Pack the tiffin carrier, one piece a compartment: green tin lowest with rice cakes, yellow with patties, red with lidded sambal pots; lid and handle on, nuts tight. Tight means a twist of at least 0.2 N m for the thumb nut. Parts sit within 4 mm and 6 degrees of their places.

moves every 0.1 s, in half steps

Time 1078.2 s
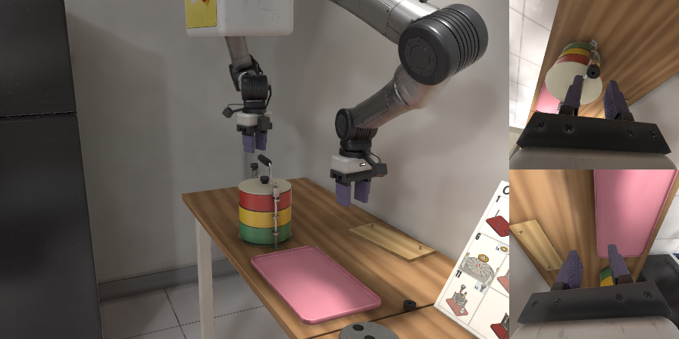C516 R556594503499600501413499450042e571502436 L500581587499600501573501568036e491532668

R563524411500496500500
R563526411500496500500
R560532412500496500500
R558540418500496500500
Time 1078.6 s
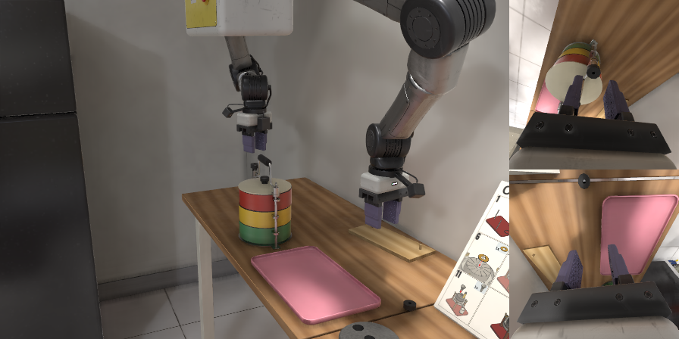C516 R568600485498600501415499448042e569492429 L500581587499600501573501568036e491532668

R553560426
R545578437500498498500
R531590455
R520590470500498500500e514554540
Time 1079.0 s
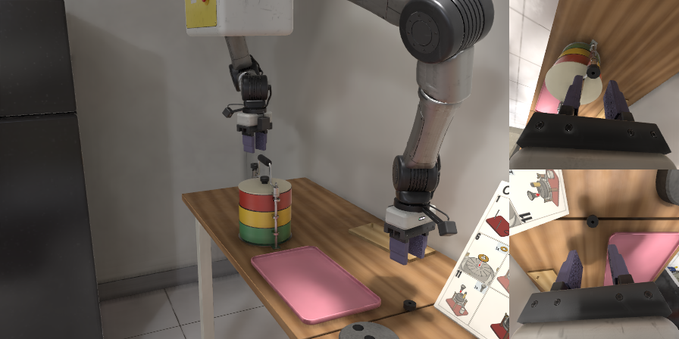C516 R578615471499600502416500446042e570496432 L500581587499600501573501568036e491532668

R510576485
R505554494
R498528498
hold
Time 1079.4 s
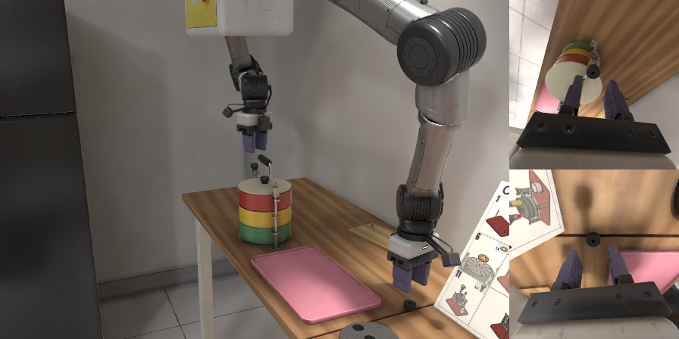C516 R579627469498600502416500446042e571504438 L500581587498600501573501568036e491532668

hold
hold
R500518500 L500516500
R502536500 L500534498
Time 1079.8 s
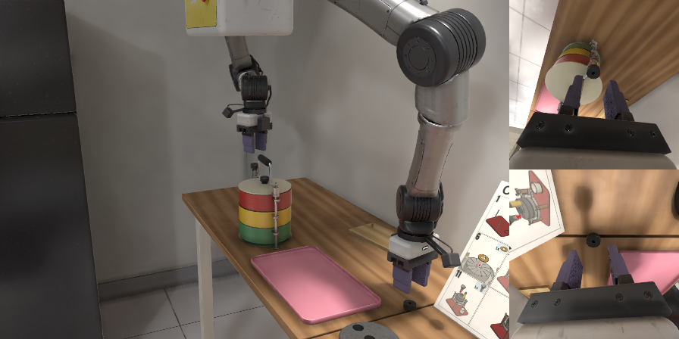C516 R579628469499600501416500446042e571505438 L500582587499600501573501568036e491532668

R502548500 L500548500
R500548500 L500548500
R500542498 L500540500
R502530500 L500530500
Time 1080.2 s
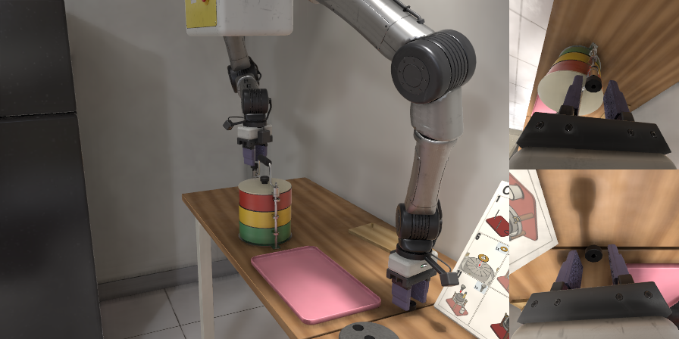C516 R579637469498600501416500446042e571513444 L500591587498600501573500568036e489533667

R502516500 L502516500
hold
hold
R500500500500500500460 L500500500500500500464
R500500500500500500460
